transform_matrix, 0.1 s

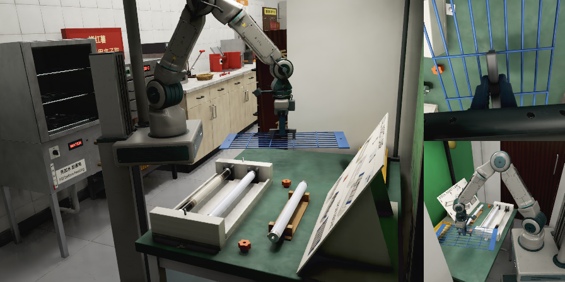R 495 -87 137, 0 -1 -100, 16 99 -1, 14. Base. Camera 360 -1363 485, -9 96 -28, 99 8 -7
matrix: -0.988 0.156 0.001 0.495 0.156 0.988 -0.005 -0.087 -0.002 -0.005 -1.000 0.137; gripper: 0.014
base: 0.000 0.000 0.000

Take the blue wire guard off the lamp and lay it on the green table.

matrix: -0.955 0.295 0.001 0.516 0.295 0.955 -0.006 -0.048 -0.003 -0.005 -1.000 0.128; gripper: 0.000
